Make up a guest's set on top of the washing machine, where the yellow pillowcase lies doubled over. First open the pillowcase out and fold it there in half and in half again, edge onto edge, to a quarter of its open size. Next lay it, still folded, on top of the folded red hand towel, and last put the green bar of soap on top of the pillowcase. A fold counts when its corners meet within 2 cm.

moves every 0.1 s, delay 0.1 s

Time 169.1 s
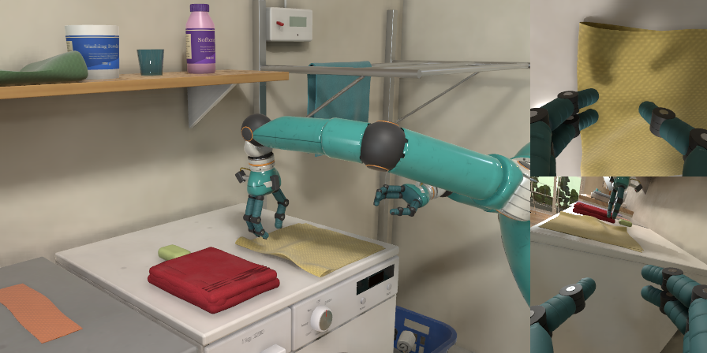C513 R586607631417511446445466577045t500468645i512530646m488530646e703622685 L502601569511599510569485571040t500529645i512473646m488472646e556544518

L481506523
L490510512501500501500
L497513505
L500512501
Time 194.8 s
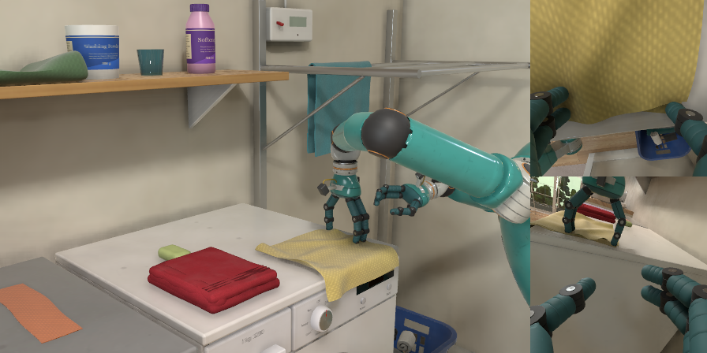C513 R586607631417511445445466577045t500468645i512530646m488530646e703622685 L552611586501600499446501584097t500557646i512443647m488443647e559538513

Lt500500499
hold
L499504501t500503500i500499500m500499500
L498504502t500506500i500496500m500496500
L498503503500500500500t500510500i500491500m500491500
L498503503t500506500i500495500m500495500
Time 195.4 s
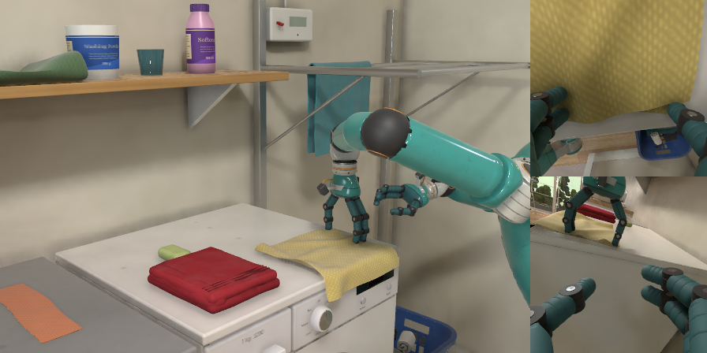C513 R586607631417511445445466577045t500468645i512530646m488530646e703622685 L552611587501600499446501584104t500561646i512440647m488440647e559538514

L497503503t500509499i500491499m500491499
L497503502t500507499i500495500m500494500
L497503502t500511498i500491499m500490499
L498502503t500509498i500493499m500492499
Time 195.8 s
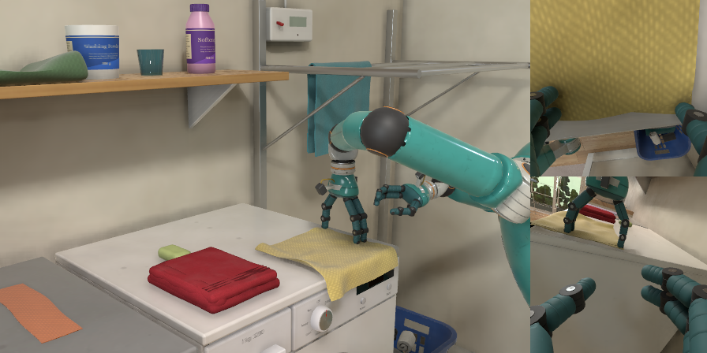C513 R586607631417511445445466577045t500468645i512530646m488530646e703622685 L551611588501600500446501584120t500568646i512431647m488431647e559538515

Lt500508498
Lt500503499
Lt500499501i500502501m500500501
Lt500496502i500504501m500501501
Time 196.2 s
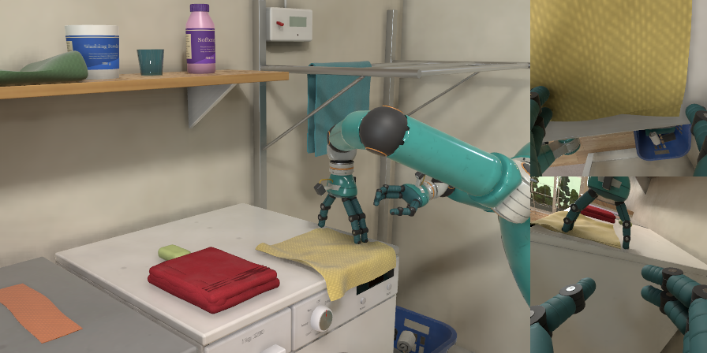C513 R586607631417511445445466577045t500468645i512530646m488530646e703622685 L550612589501600499446501584126t500576644i512425646m488424646e559538516

Lm500502501
Lt500497501i500504501m500503501
Lt500497501i500504501m500504501
hold
Lm500504501
